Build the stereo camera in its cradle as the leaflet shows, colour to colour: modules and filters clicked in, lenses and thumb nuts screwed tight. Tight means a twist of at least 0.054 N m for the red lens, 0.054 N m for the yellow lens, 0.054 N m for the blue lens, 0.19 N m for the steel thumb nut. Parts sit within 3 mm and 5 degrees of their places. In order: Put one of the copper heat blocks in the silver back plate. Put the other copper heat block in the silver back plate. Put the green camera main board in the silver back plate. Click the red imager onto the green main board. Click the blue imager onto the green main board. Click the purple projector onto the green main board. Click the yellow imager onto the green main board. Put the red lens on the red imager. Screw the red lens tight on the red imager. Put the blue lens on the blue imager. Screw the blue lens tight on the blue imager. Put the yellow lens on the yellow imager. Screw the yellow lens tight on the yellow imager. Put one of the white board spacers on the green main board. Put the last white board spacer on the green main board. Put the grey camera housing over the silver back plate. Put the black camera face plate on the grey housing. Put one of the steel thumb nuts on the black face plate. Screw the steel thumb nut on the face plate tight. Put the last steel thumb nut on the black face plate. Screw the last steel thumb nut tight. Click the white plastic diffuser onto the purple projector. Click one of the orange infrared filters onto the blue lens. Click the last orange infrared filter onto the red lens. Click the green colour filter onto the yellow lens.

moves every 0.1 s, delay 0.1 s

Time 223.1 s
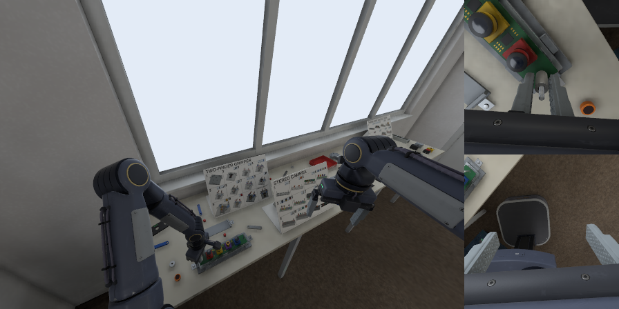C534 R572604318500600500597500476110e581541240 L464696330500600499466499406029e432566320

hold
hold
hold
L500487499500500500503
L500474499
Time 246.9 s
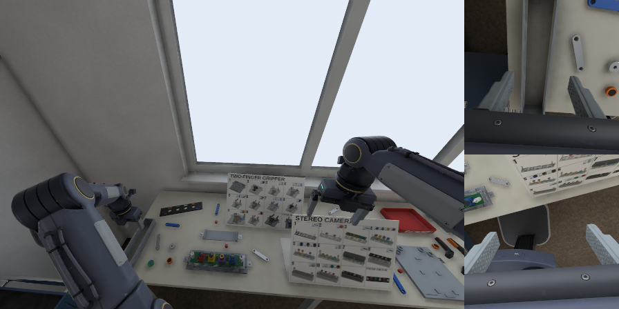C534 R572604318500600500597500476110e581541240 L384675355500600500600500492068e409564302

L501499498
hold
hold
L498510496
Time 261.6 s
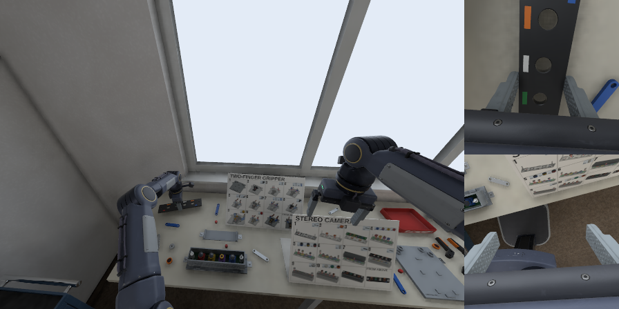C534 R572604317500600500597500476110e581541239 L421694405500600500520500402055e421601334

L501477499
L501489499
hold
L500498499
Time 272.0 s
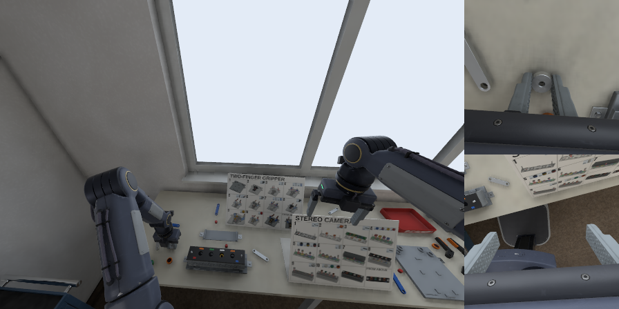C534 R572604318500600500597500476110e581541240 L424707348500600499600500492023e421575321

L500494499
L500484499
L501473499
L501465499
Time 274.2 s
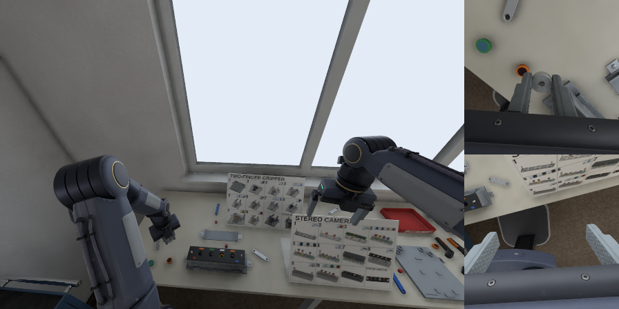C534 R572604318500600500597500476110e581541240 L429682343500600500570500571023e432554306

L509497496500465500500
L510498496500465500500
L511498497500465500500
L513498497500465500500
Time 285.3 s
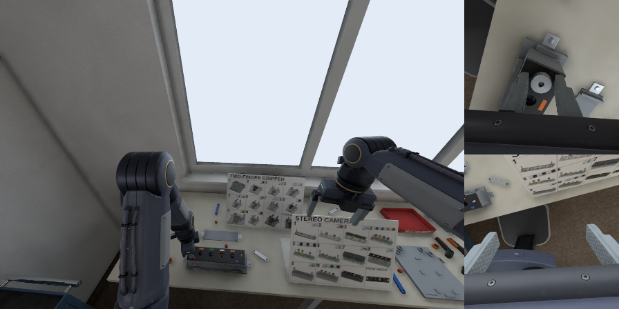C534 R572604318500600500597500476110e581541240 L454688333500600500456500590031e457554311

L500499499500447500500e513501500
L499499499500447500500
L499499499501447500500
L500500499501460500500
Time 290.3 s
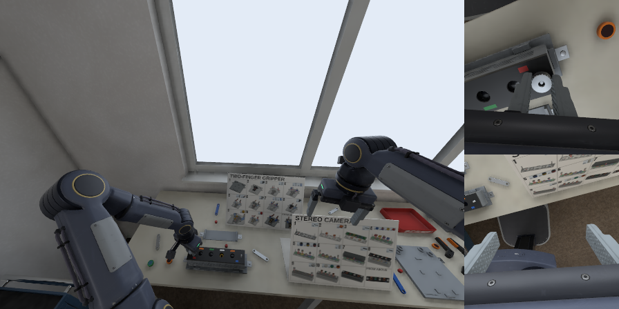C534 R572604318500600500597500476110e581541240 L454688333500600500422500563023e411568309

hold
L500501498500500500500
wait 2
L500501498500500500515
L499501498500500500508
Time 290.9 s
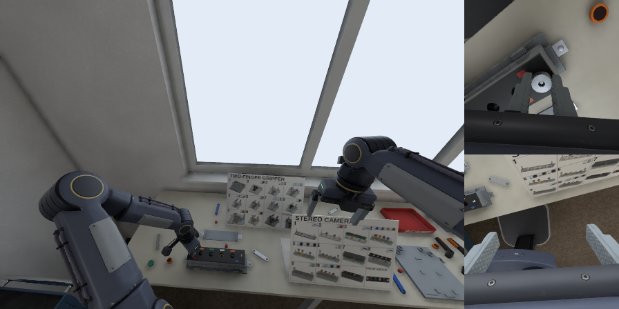C534 R572604318500600500597500476110e581541240 L454688333500600500428500570023e411568309

hold
L500501498
hold
hold
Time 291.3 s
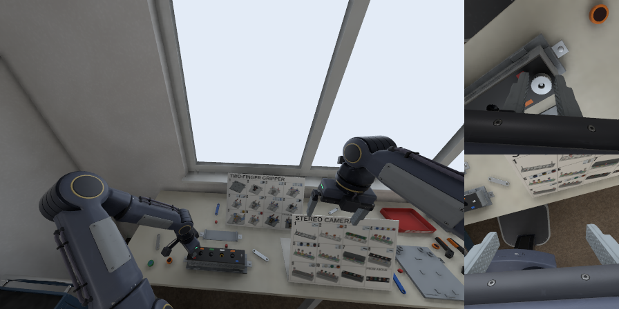C534 R572604318500600500597500476110e581541240 L454688333500600500428500570031e411569309

L500500499500499500500
L500500499500485500500
L500499499500464500500
L500499499500451500500
L500499499500447500500
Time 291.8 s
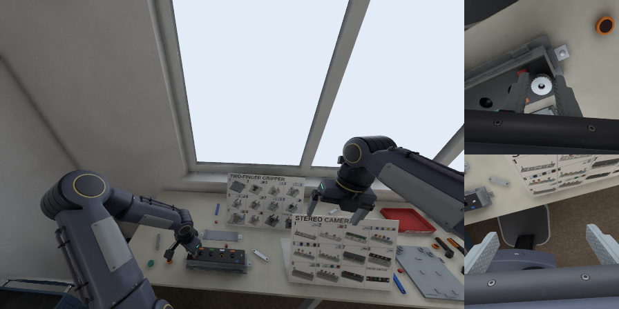C534 R572604318500600500597500476110e581541240 L454688333500600500408500539031e413567309

L501499500500447500500
L500499499500447500500
L500499499500446500500e508495501
L500499499500446500500
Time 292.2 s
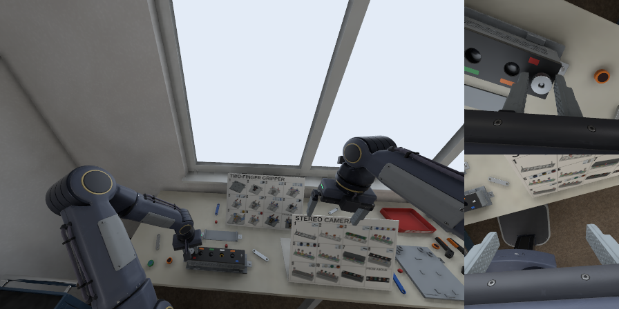C534 R572604318500600500597500476110e581541240 L454688333500600500408500460031e417564310

L500499499500446500500
L500499499500446500500
L500500499500446500500
L500500499500447500500
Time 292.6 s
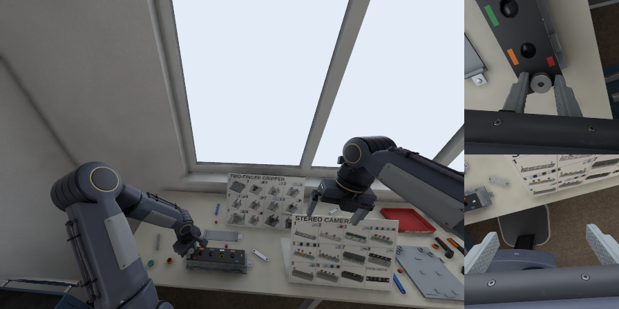C534 R572604318500600500597500476110e581541240 L454688333500600500467500406031e423561310

L500499499500447500500
L500499499500447500500
L500499499500446500500
L500499499500446500500
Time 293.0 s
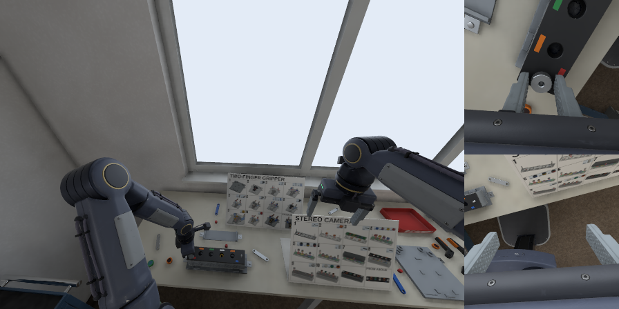C534 R572604318500600500597500476110e581541240 L454688333500600500545500411031e429558310

L500499499500446500500e513497501
L500499499500447500500
L500500499500447500500
L500500499500446500500
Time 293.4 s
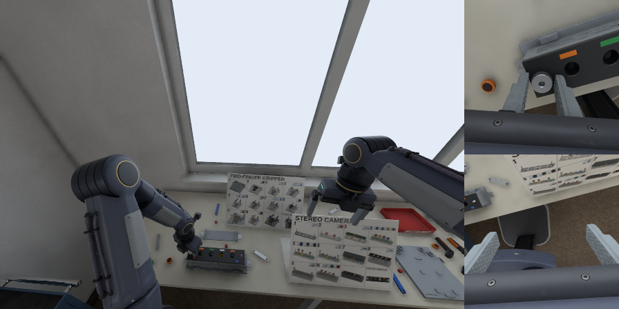C534 R572604318500600500597500476110e581541240 L454688333500600501596500473031e436556311

L500499500500447500500
L500499499500446500500
L500499499500447500500
L500500499500446500500
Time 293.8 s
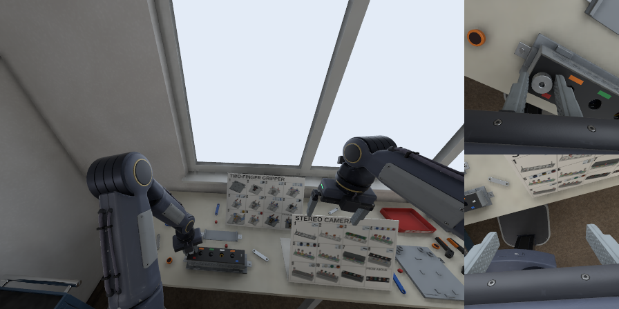C534 R572604318500600500597500476110e581541240 L454688333500600500585500552031e444555311

L500500499500447500500
L500499499500447500500
L500499499501447500500
L500499499501446500500
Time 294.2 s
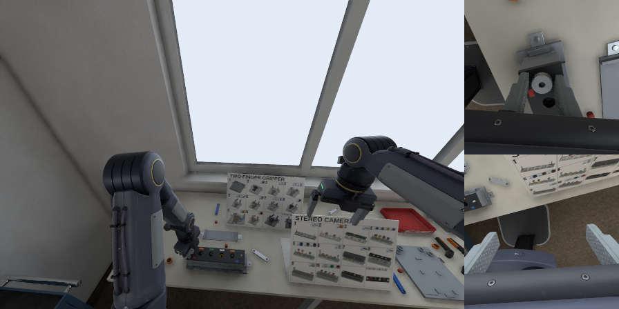C534 R572604318500600500597500476110e581541240 L454688333500600499521501598031e451554311

L500499499500447500500e512500501
L500500499500448500500
L499500499500447500500
L500499499500448500500
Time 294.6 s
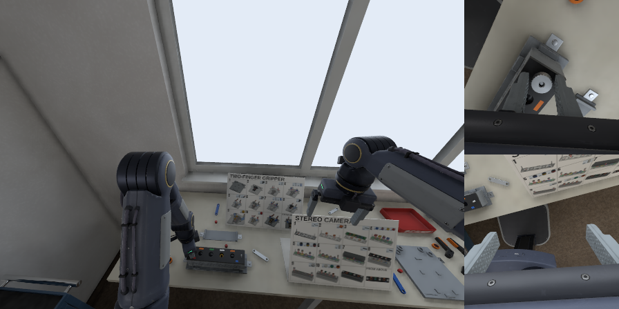C534 R572604318500600500597500476110e581541240 L454688333500600499442500582031e458554312

L500499499500448500500
L500500499501447500500
L500500500501462500500
L500499499500483500500
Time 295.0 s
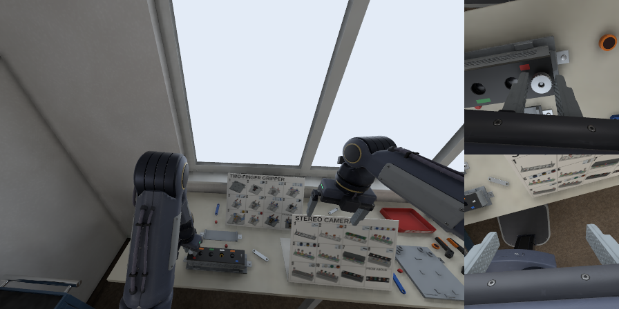C534 R572604318500600500597500476110e581541240 L454688333500600500403500524031e463555312

hold
hold
L499500499500501500469
hold
hold
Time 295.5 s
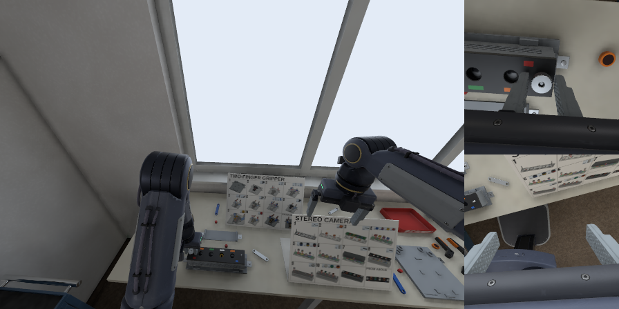C534 R572604318500600500597500476110e581541240 L454688333500600500400500509031e465555312

hold
hold
L499500499500514500500
L499500499500536500500
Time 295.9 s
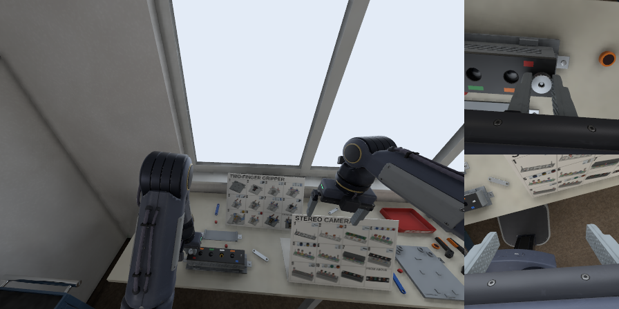C534 R572604318500600500597500476110e581541240 L454688333500600500401500512023e464555312

L499500499500550500500
L499500499500554500500
L499501499500554500500e480500500
L499501499500555500500
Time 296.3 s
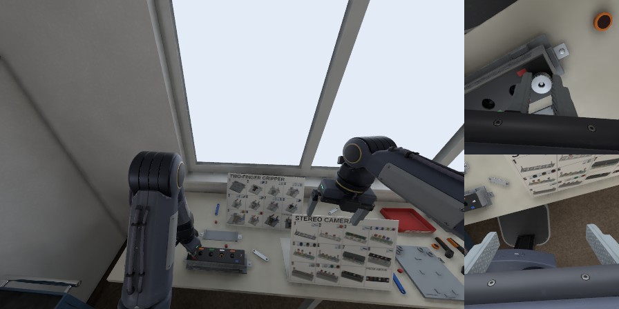C534 R572604318500600500597500476110e581541240 L454688333500600500434500575023e457554311

L499501499500555500500
L499501499500554500500
L499501499500554500500
L499501499500554500500
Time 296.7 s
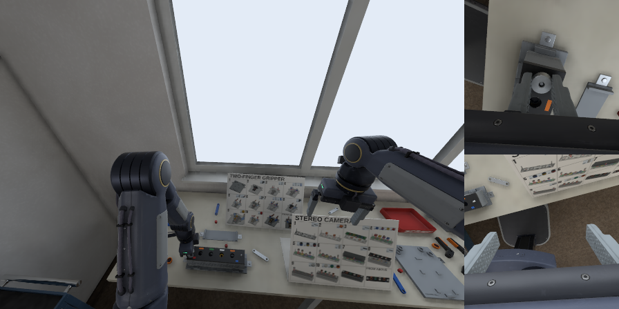C534 R572603318500600500597500476110e581541240 L454688333500600500502500600023e451554311

L499501499500554500500
L499501499500553500500
L499501499500554500500
L499501499500555500500
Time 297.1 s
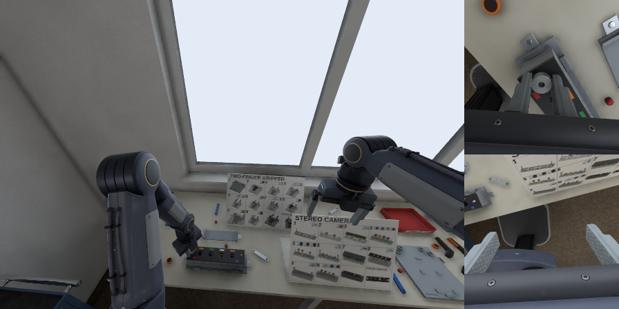C534 R572603318500600500597500476110e581541240 L454688333500600500581500559023e443555311

L499501499500553500500e479505501
L499501499500553500500
L499501499500554500500
L499501499500553500500
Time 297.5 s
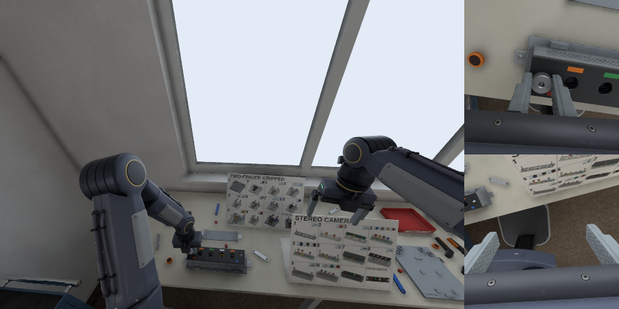C534 R572604318500600500597500476110e581541240 L454688333500600500598500481023e434557311

L499501499500554500500
L499501499500553500500
L499501499500553500500
L499501499500553500500
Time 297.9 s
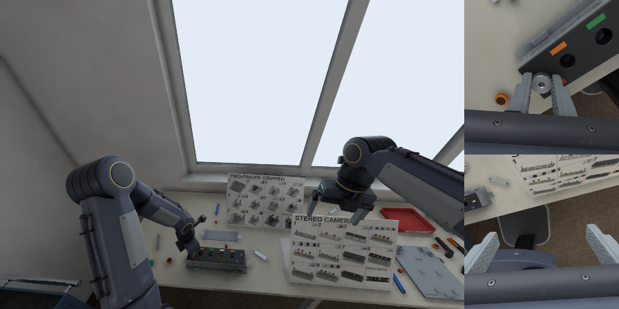C534 R572604318500600500597500476110e581541240 L454688333500600500553500415023e427559310

L499501499500555500500
L499501499500554500500
L499501499500553500500
L499501499500553500500
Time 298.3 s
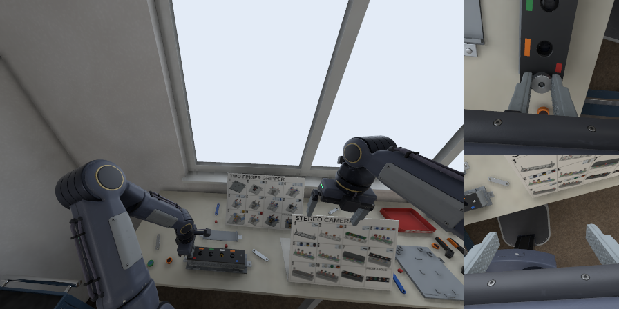C534 R572604318500600500597500476110e581541240 L454688333500600500474500403023e421562310

L499501499500555500500
L499501499500554500500
L499501499500554500500
L499501499500554500500
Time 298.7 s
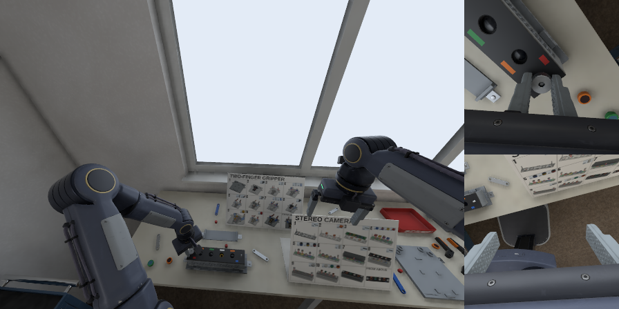C534 R572604318500600500597500476110e581541240 L454688333500600500411500455023e417565310

L499501499500553500500e487509500
L499501499500555500500
L499501499500553500500
L499501499500553500500
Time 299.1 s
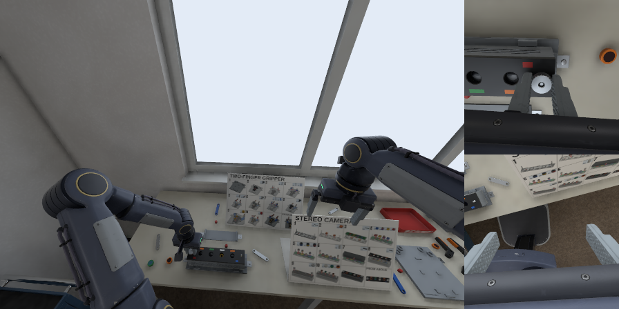C534 R572604318500600500597500476110e581541240 L454688333500600500406500534023e412568309

L499501499500540500500
L499501499500517500500
hold
hold
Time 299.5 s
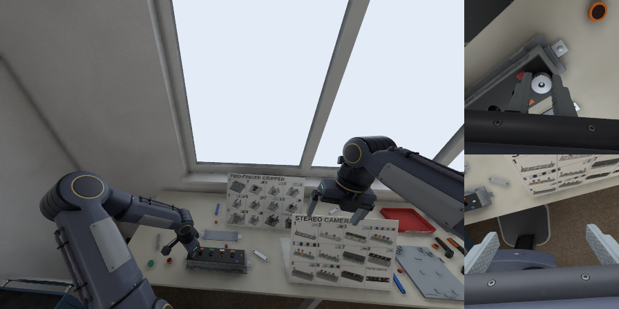C534 R572604318500600500597500476110e581541240 L454688333500600500431500573023e410569309

L500501499500499500515
L500501499500499500508
hold
hold
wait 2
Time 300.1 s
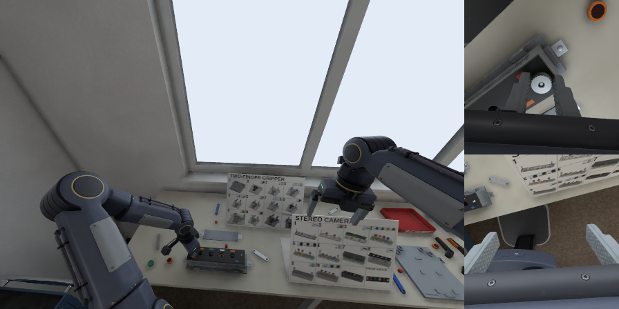C534 R572604318500600500597500476110e581541240 L454689333500600500431500572031e411569309

L500499498500495500500
L500499498500476500500
L500499499500456500500
L501499500500448500500e506495500
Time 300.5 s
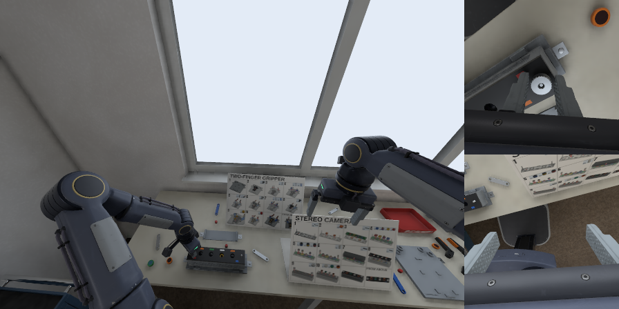C534 R572604318500600500597500476110e581541240 L454689333500600499415500553031e412568309

L500499500500446500500
L500499499500446500500
L500499499501447500500
L500500499500446500500
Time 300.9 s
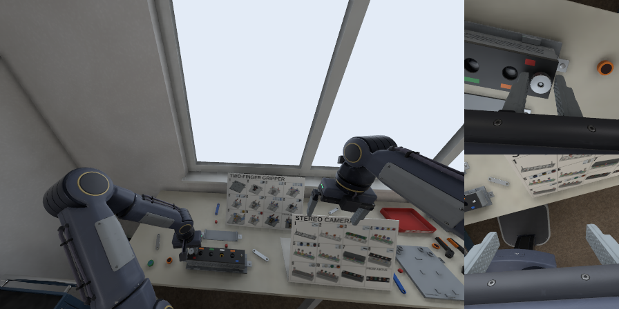C534 R572603318500600500597500476110e581541240 L454688333500600500403500475031e416565309

L500499499500446500500
L500499499500447500500
L500499499500448500500e510495502
L500500499500448500500
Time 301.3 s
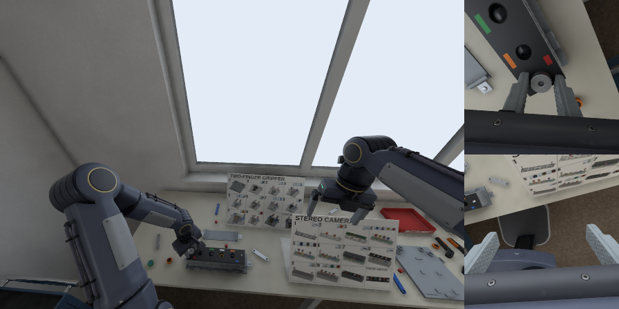C534 R572603318500600500597500476110e581541240 L454688333501600500452500412031e421562310

L500500499500447500500
L500499499500447500500
L500499499500446500500
L500499499499446500500
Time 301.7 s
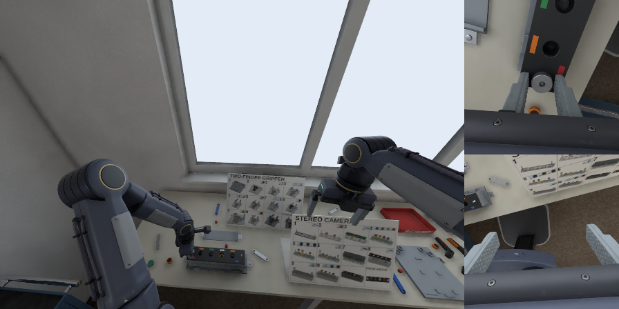C534 R572604318500600500597500476110e581541240 L454689333500600501530500405031e427559310

L500499499500446500500e513496501
L500499499500446500500
L500499499500447500500
L500499499500447500500
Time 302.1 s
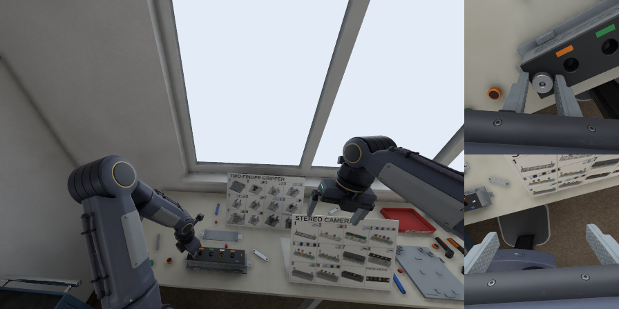C534 R572604318500600500597500476110e581541240 L454688333500600500590500457031e433557311

L501500499500447500500
L500500499500446500500
L500499499500448500500
L500499499500448500500
